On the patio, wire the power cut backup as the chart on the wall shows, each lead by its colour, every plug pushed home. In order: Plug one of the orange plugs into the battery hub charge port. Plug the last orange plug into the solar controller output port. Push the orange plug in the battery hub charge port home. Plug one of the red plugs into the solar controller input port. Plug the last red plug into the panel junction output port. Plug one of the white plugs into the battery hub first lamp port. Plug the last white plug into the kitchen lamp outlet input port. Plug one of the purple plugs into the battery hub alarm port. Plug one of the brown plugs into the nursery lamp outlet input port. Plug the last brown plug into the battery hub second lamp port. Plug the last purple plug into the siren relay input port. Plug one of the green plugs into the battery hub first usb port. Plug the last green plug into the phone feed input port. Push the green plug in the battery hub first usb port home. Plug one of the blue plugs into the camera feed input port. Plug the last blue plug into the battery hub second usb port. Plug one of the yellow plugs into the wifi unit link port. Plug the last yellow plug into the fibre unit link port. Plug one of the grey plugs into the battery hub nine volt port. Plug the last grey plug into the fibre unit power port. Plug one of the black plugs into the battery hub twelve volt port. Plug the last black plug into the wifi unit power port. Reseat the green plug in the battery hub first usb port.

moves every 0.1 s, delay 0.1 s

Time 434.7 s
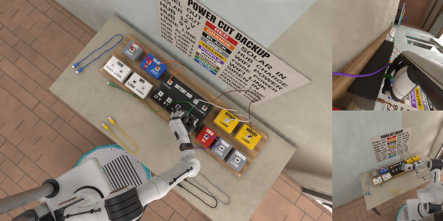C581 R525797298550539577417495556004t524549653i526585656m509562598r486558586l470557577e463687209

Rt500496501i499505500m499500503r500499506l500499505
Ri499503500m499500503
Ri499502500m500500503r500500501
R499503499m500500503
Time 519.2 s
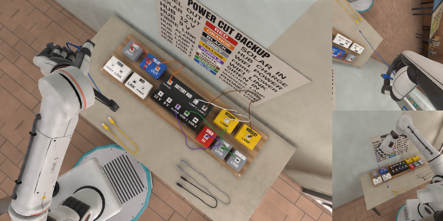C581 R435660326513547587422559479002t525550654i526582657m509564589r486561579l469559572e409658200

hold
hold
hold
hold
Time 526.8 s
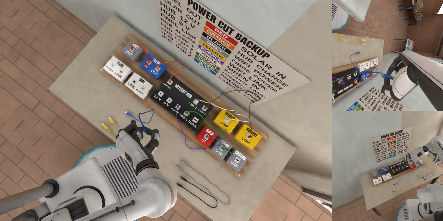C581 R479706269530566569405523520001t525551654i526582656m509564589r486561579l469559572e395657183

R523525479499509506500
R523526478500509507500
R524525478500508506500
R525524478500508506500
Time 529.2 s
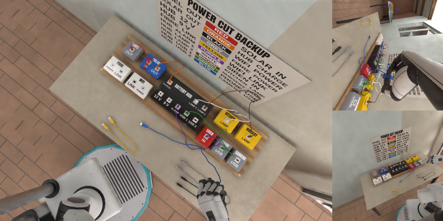C581 R552759213544565562428484567001t525551654i526582656m509564589r486561579l469559572e457677174

R530515482501504496500
R531515482501504495500
R531515486501503495500
R531515493502502494500
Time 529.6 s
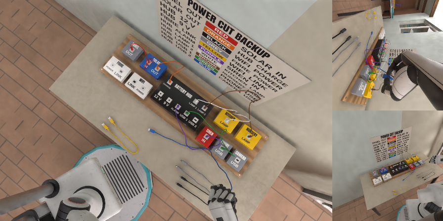C581 R565765205549561562430486570001t525551654i526582656m509564589r486561579l469559572e466687169

R531513505502500493500
R530511515501498492500
R528509523501497491500
R525508528501496491500
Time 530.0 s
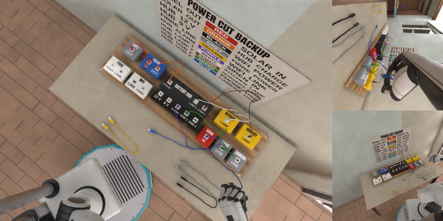C581 R579770208553555565427490568001t525551654i526582656m509564589r486561579l469559572e475699168

R520509532501496493500
R515510534502496494500
R509510534502496495500
R504512533502496496500
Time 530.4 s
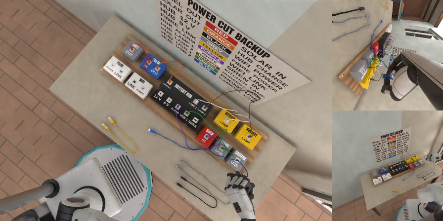C581 R587774221553548570422495563001t525551654i526582656m509564589r486561579l469559572e482710172

R502517528501496497500
R503525524501497498500
R503529517t501507498i501491495
R503530511t501506498i501492495
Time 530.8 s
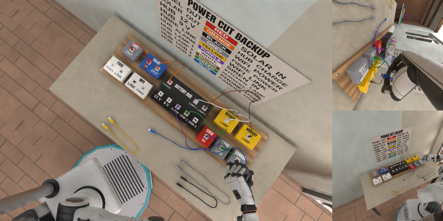C581 R588782233551546573419497558001t525551654i526582656m509564589r486561579l469559572e486718177

R502523505t500507498i501491495
R501515503t500507498i501492496
Rt500508497i502491495
Rt500505498i501494496m500500499
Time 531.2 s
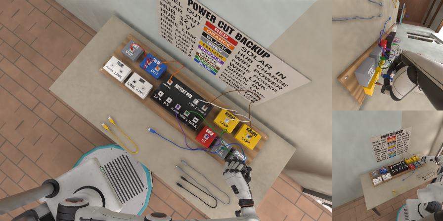C581 R589791236551545573419497558001t526551655i526582656m509564589r486561579l469559572e488725179

R499501500t500503499i501495497
hold
hold
hold
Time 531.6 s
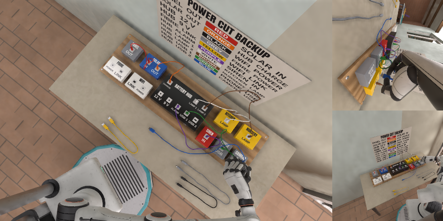C581 R589791236551545573419497559002t526550655i526582656m509564588r486561579l469559572e488725179

R499500500
hold
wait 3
R499502500
R500504500501502499500
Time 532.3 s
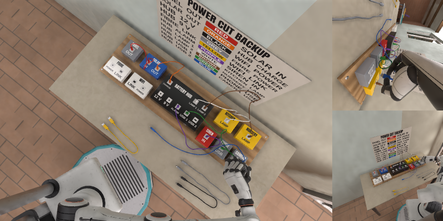C581 R589791236551545573419497559002t526550655i526582656m509564588r486561579l469559572e488725179

R500507501501504498500
R500509501501506497500
R499511502502506496500t500505498m500500501
R499512501502506496500t500506498i501493497
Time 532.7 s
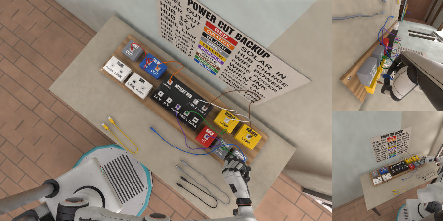C581 R590793236556543571422498563002t526550655i526582656m509564588r486561579l469559572e487722179

R499513500501507497500t500508497i502492497
R499511501501506497500t499507497i501493497
R499508501501504498500t500508496i502492496
R499506500500503498500t500507497i501493497
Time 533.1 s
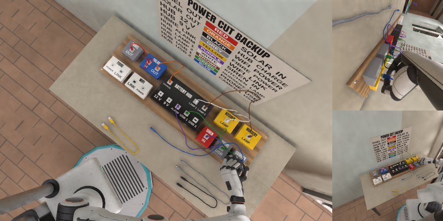C581 R590798236565538566428500570001t525551655i526582657m509564589r486561579l469559572e485717179

Rt500504498i501495498
hold
hold
hold
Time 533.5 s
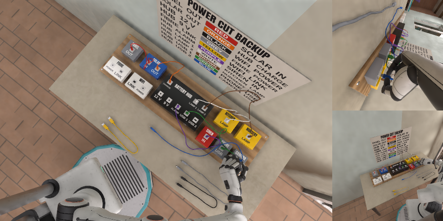C581 R590799236567537565430502572002t525550654i526582657m509564589r486561579l469559572e485716179

R499501500500499501500
hold
R499502500499497501500
R499501500498496502500
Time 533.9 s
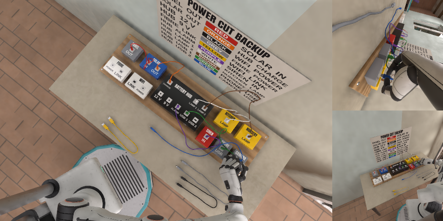C581 R590799236566537565430501571002t525550654i526582657m509564589r486561579l469559572e485717179

R499502499498495502500
R499502499499495502500
R499502499499497502500t500505498i501494497
R500501500499498501500i501495497
